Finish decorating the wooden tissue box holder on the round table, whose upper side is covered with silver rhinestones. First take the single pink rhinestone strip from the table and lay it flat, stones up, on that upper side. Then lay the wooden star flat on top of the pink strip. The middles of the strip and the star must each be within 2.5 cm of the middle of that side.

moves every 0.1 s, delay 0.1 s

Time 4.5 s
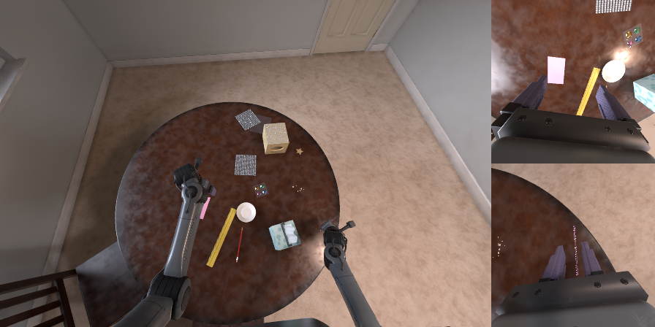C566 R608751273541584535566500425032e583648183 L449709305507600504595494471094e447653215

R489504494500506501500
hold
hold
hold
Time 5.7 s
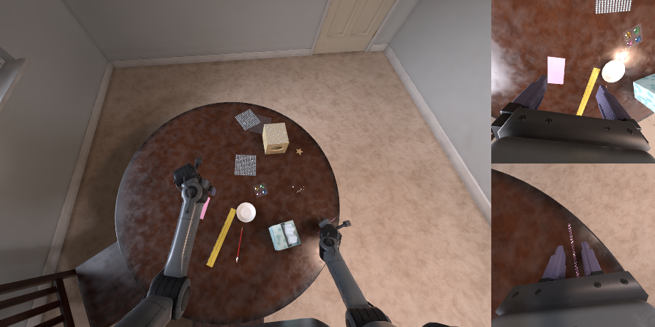C566 R614766276542585533560500420032e579653198 L449709305507600504595494471094e447653215

R500504500
R500503500
R500502500
R500501500
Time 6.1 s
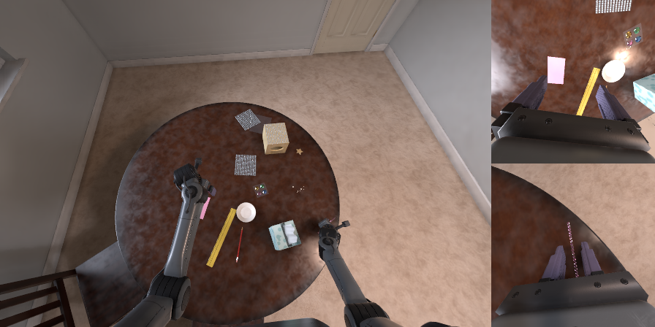C566 R614767276542585532560500420032e579653201 L449709305508600504595494471094e447653215

hold
hold
R500502500
R500502500500500500468
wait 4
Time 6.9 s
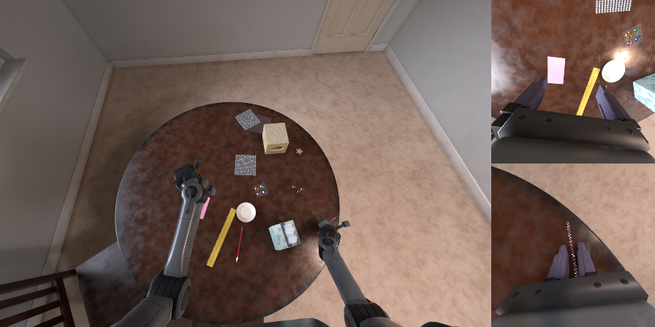C566 R614767275542585532560500420014e578653201 L449709305508600504595494471094e447652215

hold
hold
hold
R502491500
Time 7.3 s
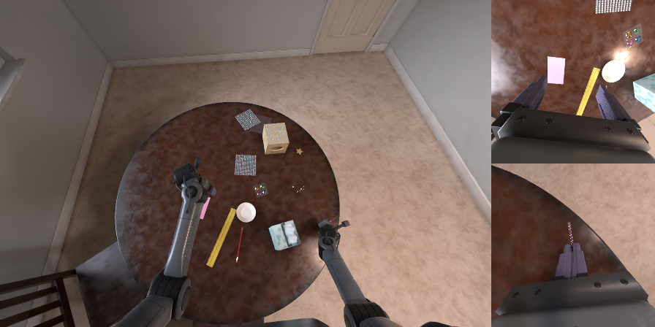C566 R613768276542585532561500420004e578653201 L449709305508600504595494471094e447653215

R502478500
R501464500
R500455500e505491467
R500450501e504490468
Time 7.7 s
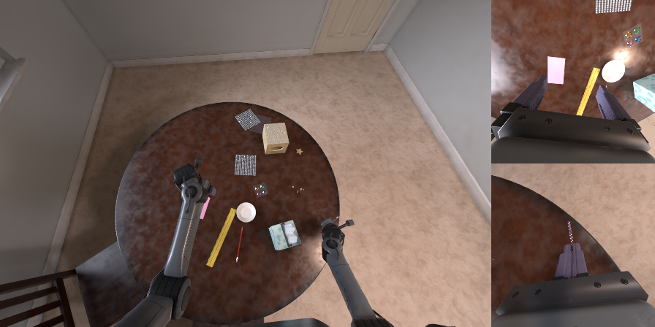C566 R614756276542585532561500420004e581651193 L449709305508600504595494471094e447653215

R499448502e506490472
R499449503e508490478
R499453503e508491483
R499463503e506494489
